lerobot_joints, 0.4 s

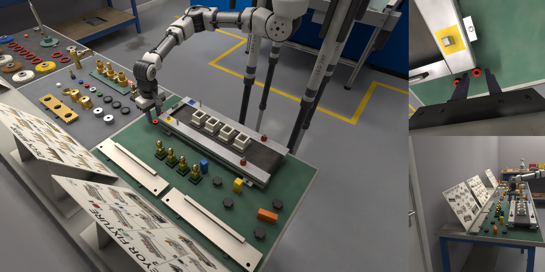R joints 85 83 -99 98 82 -81 -71, 660 -301 33, 0 0 -100, 100 -9 0, 36. Torso joints 684. Base. Camera 1120 324 715, -54 -42 -73, -61 79 0
{"j1.pos": 85.0, "j2.pos": 83.3, "j3.pos": -99.5, "j4.pos": 97.6, "j5.pos": 82.2, "j6.pos": -81.4, "j7.pos": -71.2, "grip.pos": 32, "t1.pos": 684.2, "forward.pos": 0.0, "left.pos": 0.0, "turn_left.pos": 0.0}

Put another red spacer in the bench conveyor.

{"j1.pos": 84.8, "j2.pos": 81.6, "j3.pos": -100.9, "j4.pos": 96.8, "j5.pos": 80.3, "j6.pos": -80.1, "j7.pos": -71.3, "grip.pos": 32, "t1.pos": 684.3, "forward.pos": -0.1, "left.pos": -0.1, "turn_left.pos": 0.0}
